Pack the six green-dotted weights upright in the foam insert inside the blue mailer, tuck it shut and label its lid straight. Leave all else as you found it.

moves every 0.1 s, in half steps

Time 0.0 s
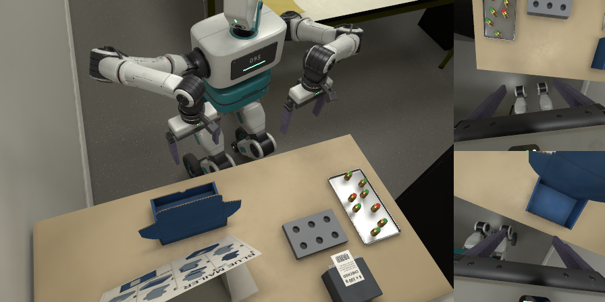C557 R481717393500600497416498445128e416663431 L563719418499600501417500444128e603676476

hold
B500500498
B500500493
B500500486
B500500478
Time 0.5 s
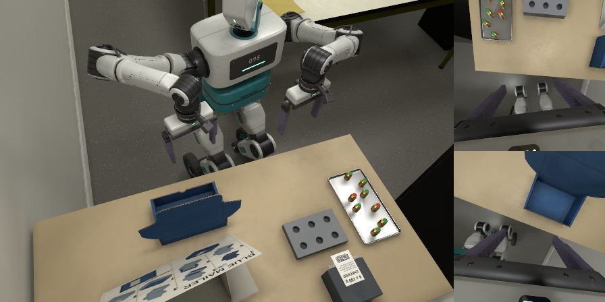C557 R477717394500600497415498448128e414663433 L560719417499600501416500446128e602676474

L498500499 B500500471
R498500499 B500500465
B500500459
B500500453
R499500502 B500500447
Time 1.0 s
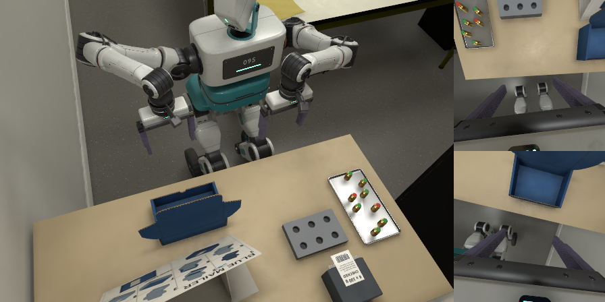C557 R458717400499600497407498462128e403663448 L544719410500600502408500460128e595676461

B500500441
L498500499 B500500436
R498500499 B500500432
B500500429
B500500426
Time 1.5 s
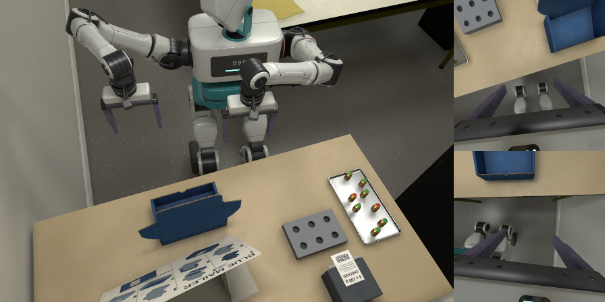C557 R430717417499600497401498487128e389664476 L515719404500600502401500485128e578676441

B500500423
B500500421
B500500419
B500500418
B500500418
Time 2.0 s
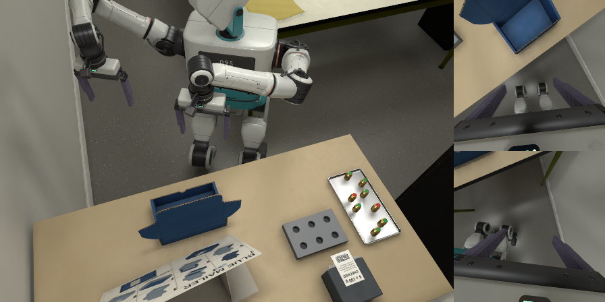C557 R403717447498600497402498519128e383664515 L480719408501600502401500517128e552676424

B500500419
B500500420
B500500421
B500500424
B500500427
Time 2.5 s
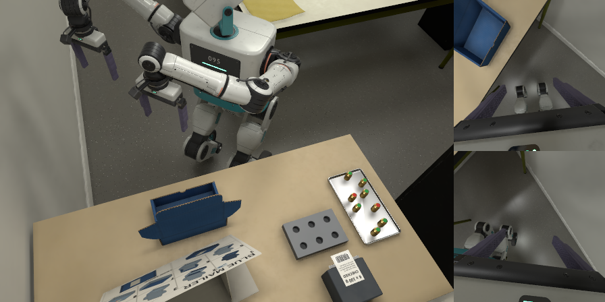C557 R387717482497600498412498547128e388664553 L449719421501600501411500546128e522676415

B500500430
B500500434
B500500438
B500500443
B500500449
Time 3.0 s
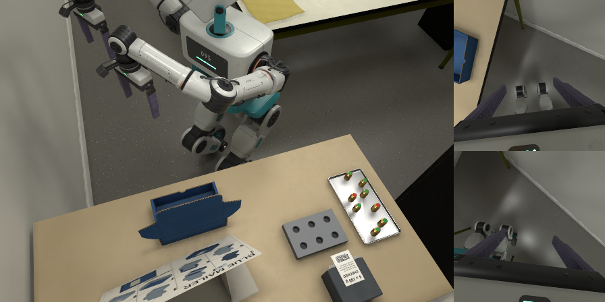C557 R382717512497600499426498567128e402664582 L428719439501600501425500566128e496676415

B500500455
B500500461
R501500498 L501500498 B500500467
B500500474
B500500481
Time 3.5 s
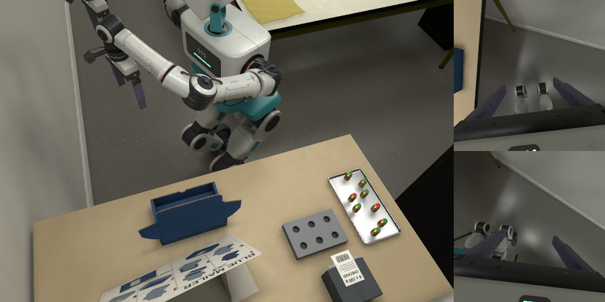C557 R383717528497600499435498576128e412664597 L419719450501600501434500575128e482676417

B500500488
R501500498 L502500499
B506500499
B517500500
B530500500
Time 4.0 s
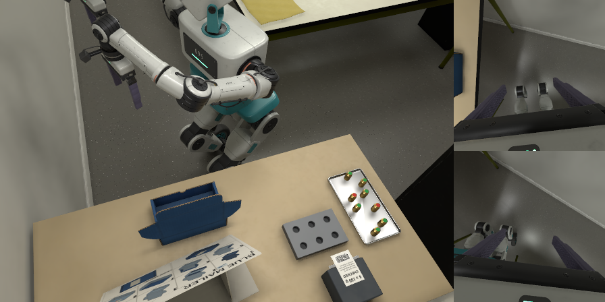C557 R380717527496600499436498577128e412663597 L415719448501600501435500576128e478676416

B542500500
B551500500
B557500500
B560500499
B561500499
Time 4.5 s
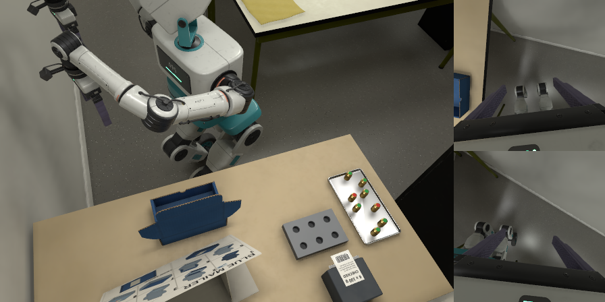C557 R356717508497600500437498577128e389663579 L391719429501600501435500576128e455676398

B560500500
B555500500
B547500500
B537500500
B526500500
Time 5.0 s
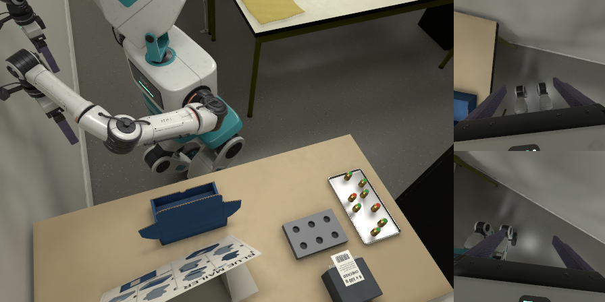C557 R335717491497600500437498577128e367663561 L370719412502600501435500576128e433676380

B514500500
B504500502
L501498502 B499500508
B499500517
B500500527
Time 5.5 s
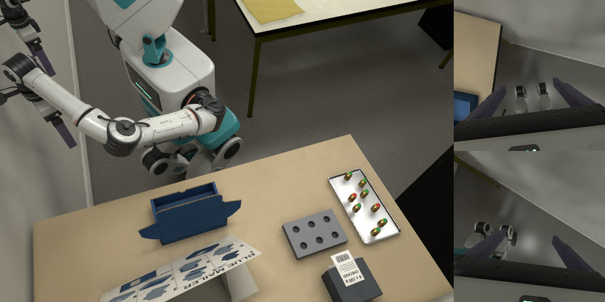C557 R333717486497600499434498575128e362663556 L371719408501600501432500574128e433676377

R499500498 B501500536
L501500498 B501500544
R501500498 B500500552
R501500498 L502500499 B500500559
B500500564
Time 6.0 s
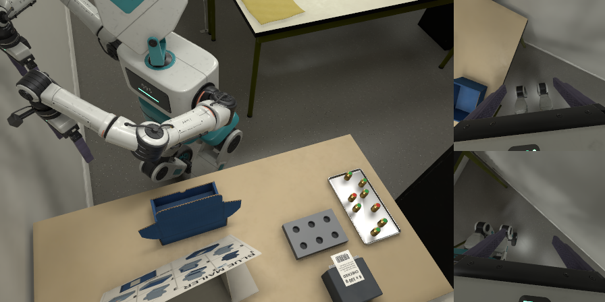C557 R334717461497600499420498561128e350663537 L386719392501600501419500559128e451676374

B500500569
B500500573
B500500576
B500500578
B500500579
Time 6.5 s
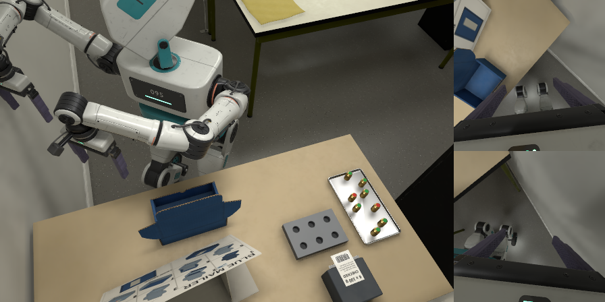C557 R344717425497600498406498535128e337663503 L414719374501600501406500533128e481676376

B500500579
B500500578
B500500575
B500500571
R500500500 L500500500 B500500566
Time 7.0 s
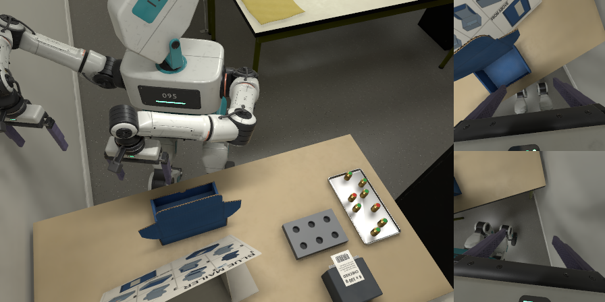C557 R363717394498600498400498506128e334663466 L445719365500600502400500505128e509676387

B500500561
B500500554
B500500547
B500500540
L498500499 B500500531
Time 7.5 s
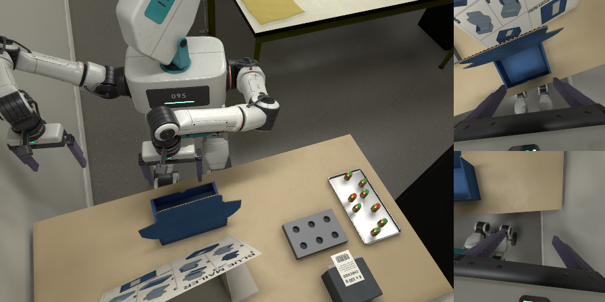C557 R380717377498600497401498488128e339663441 L466719365500600502401500486128e526676398

R498500501 B500500522
B500500513
hold
hold
L522506504500498500500e527494507 B500500500
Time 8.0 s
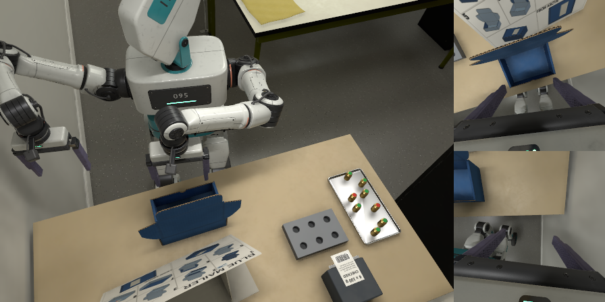C557 R383717375499600497401498485128e340663436 L470719365500600502402500483128e529676401

L547512508498496499500e556488515
L575516513496492499500e581480529
L591518517497490497495e594470545
L598520519497490497500e591468555
L600518520497490497493e588486552
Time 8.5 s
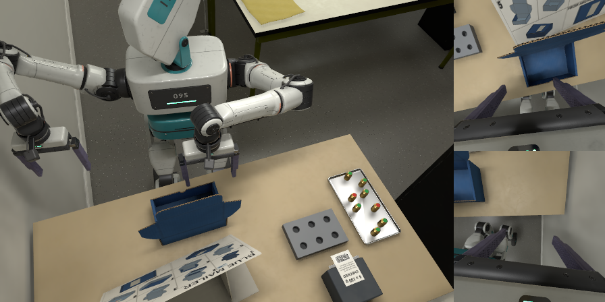C557 R383717375499600497401498484128e340663436 L493724369502600498403501474128e551670411

L601518516495488497500e583508546
L603520510493488494490e575516544
L601524500491486494500e567520544
L599526493491486494500e559522542
L599528484492484492500e552524538
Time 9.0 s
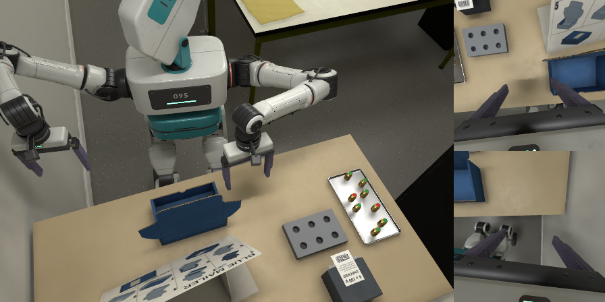C557 R383717375499600497401498484128e340663436 L522731369507599490407502462117e572675424

L597530478490484491500e543524534
L593534466486484490500
L592534458484482490503
L587532450484482490500
L586532446482480489500
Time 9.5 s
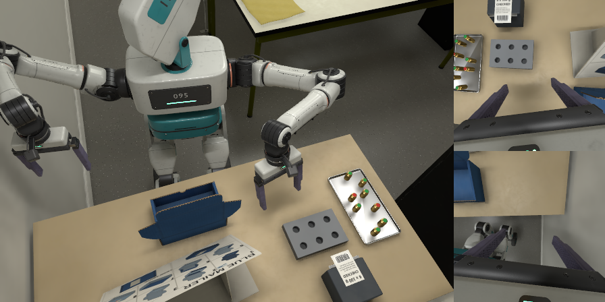C557 R383717375499600497401498484128e340663436 L548739357518596479416504446117e582682432

L587530444480480489500
L587528442480480489497
L586524440478478488500e507514504
L583524443478478488500e504510501
L566530453482482489500
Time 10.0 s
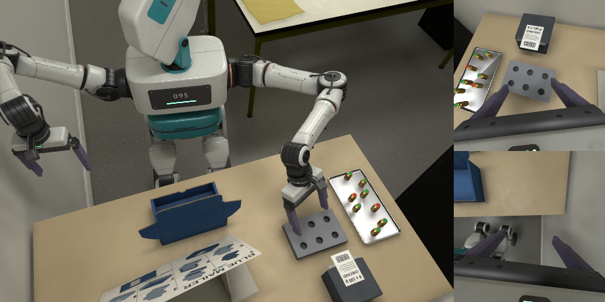C557 R383717375499600497401498484128e340663436 L573747342533588467428501430115e585687433

L546536466486488492500
L523532481491494496500
L508524494
L501512498
L500504500
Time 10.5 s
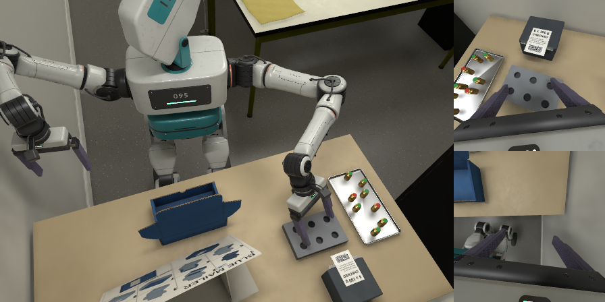C557 R383717375499600497401498484128e340663436 L578753338537586464431499427115e585691433

hold
hold
hold
L503514497
L505526495
L503530495
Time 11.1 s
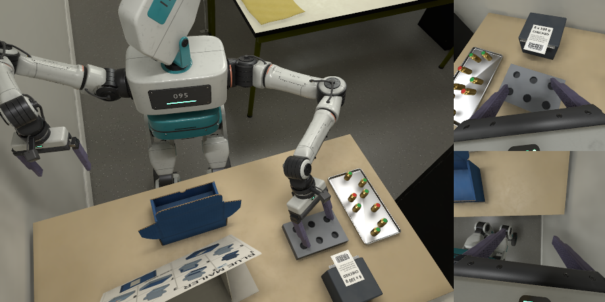C557 R383717375499600497401498484128e340663436 L578757338537586464431499427115e585692432

L503526497
L502522501
L500514500
L500506500
L500504500
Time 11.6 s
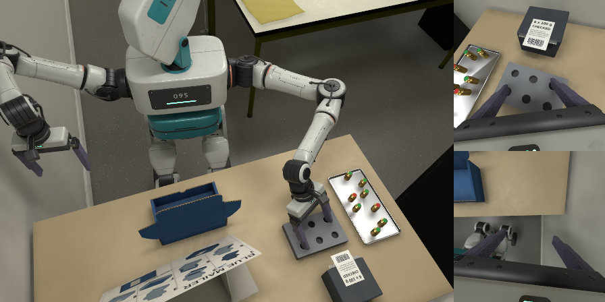C557 R383717375499600497401498484128e340663436 L579761337537586464431499427115e585694432

L500502500
hold
L500502500500500500485
hold
hold
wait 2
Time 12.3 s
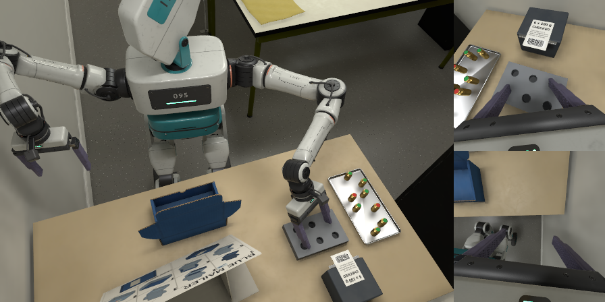C557 R383717375499600497401498484128e340663436 L578761337537585463431498427104e586694432

hold
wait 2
L500480500
L495456505502502501500
L475442524500510500500
L454448548500518500500
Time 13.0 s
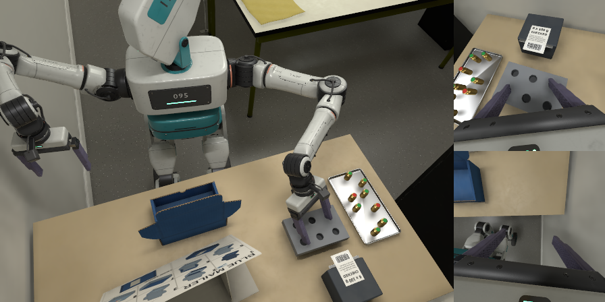C557 R383717375499600497401498484128e340663436 L576753340535586462429499430104e586691434

L440458563500522500500
L432468571502524501500
L426472570502522501500e510486532
L422472569502518501500
L419470564502514501500
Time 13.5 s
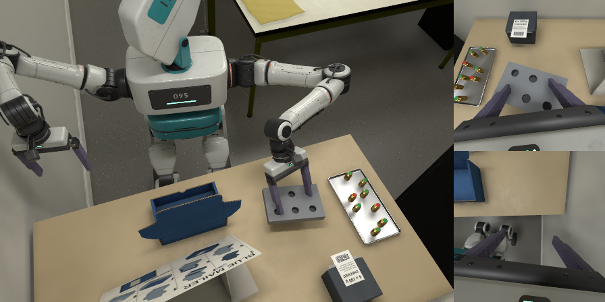C557 R383717375499600497401498484128e340663436 L556743358527585456416499446104e590688444

L416470559502512501500
L412472553502508501500
L407472548499506502500
L402476536e452448452
L398482525502498501500
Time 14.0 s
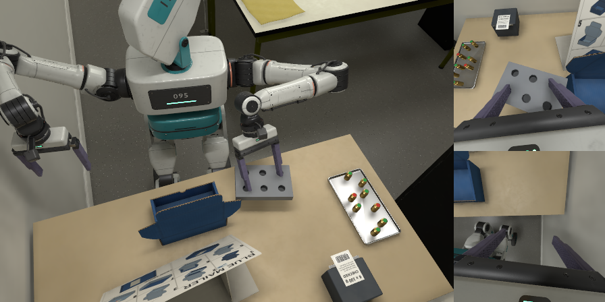C557 R383717375498600497401498484128e340663436 L531735371524585453412498452104e583678436

L396488510502496501500
L393494497500494500500
L394498487499490502500
L396500477499488502500e392470439
L401502468499486502500e388478446
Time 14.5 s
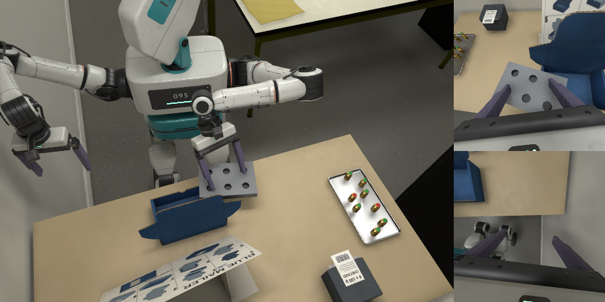C557 R383717375498600497401498484128e340663436 L503734370528586457417499445104e556667416

L402502462499482502500e385490451
L406504457499478502500
L411508454498478501500
L431520455498480501500
L455530457498486501500
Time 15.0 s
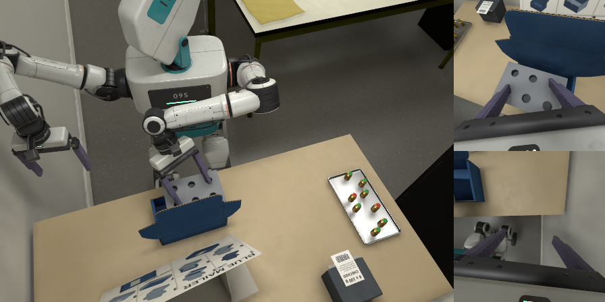C557 R383717375498600497401498484128e340663436 L479736360536586464430500429104e524668405

L479528468498492501500
L497522481
L504514491
hold
hold
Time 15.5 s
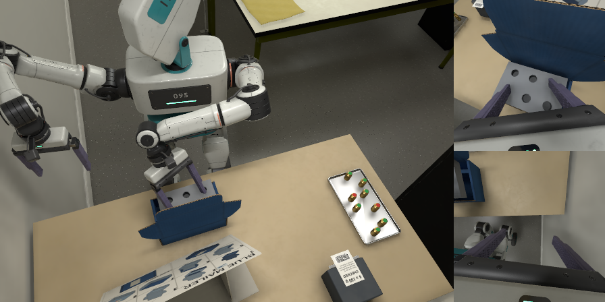C557 R383717375499600497401498484128e340663436 L476742355537586464432498426104e520671403

hold
L500512494501502498500
L497526489499504498500
L498536491
L501540498500502500500
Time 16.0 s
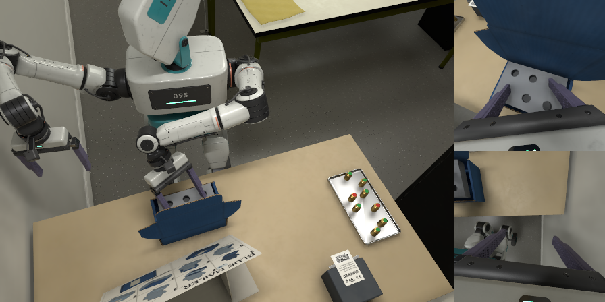C557 R383717375499600497401498484128e340663436 L476746353537585463431499428104e519674402

L501542498
L499542496
L501538496
L501532498
L501524498
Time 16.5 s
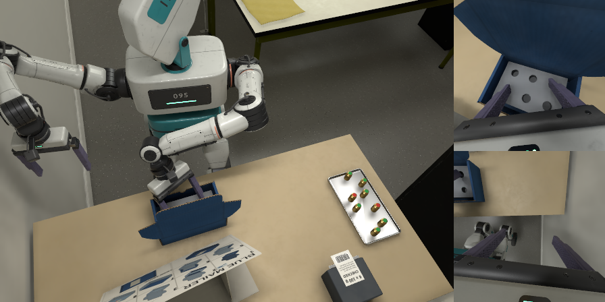C557 R383717375499600497401498484128e340663436 L476757352537585463431499428104e519679400

L501516498
L500510500
L500504500500500500514
L500500500500500500510
hold
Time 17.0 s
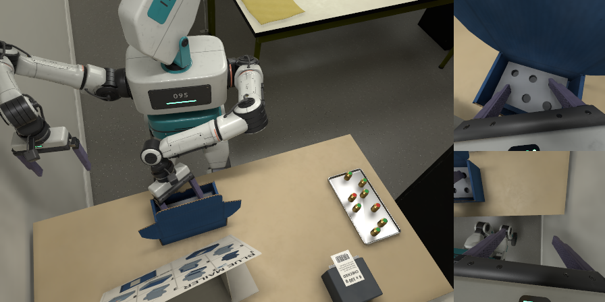C557 R383717375499600497401498484128e340663436 L476760352537585463431499428114e519680399

hold
hold
hold
hold
hold
L502474501
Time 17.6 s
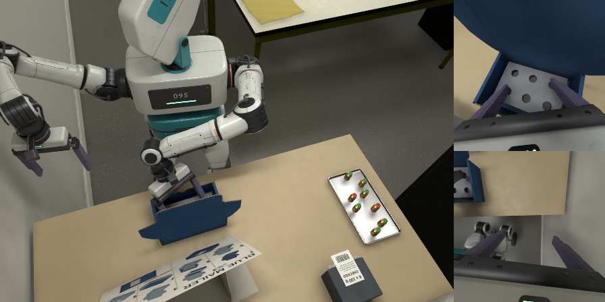C557 R383717375499600497401498484128e340663436 L476760352537585463431499428114e519680399

L504448501500500500495
L519432507500504500500
L540430514500508500489
L569454522500514500500
L592484528502518501489
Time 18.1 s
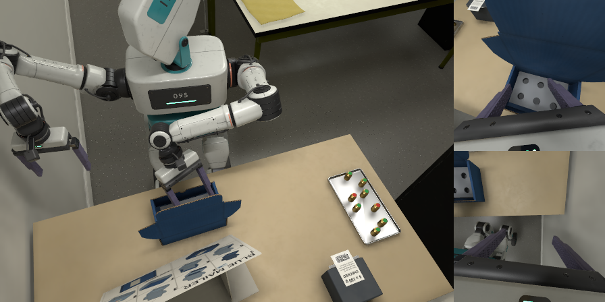C557 R383717375499600497401498484128e340663436 L485744355534585460426498433098e531671404

L599498532502518501500
L599500532502516501491e612494548
L600500530502514499500
L600502530504510499490
L602504529504508501500
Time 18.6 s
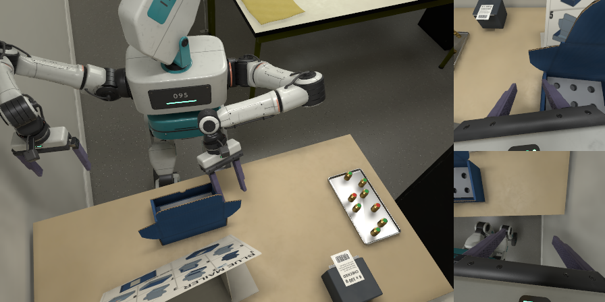C557 R383717375499600497401498484128e340663436 L512744363527586457417499445068e563672418

L603502527502506501490
L604502529502504501500
L604502529504502501490
L604504529e565538593
L605504527502498499491
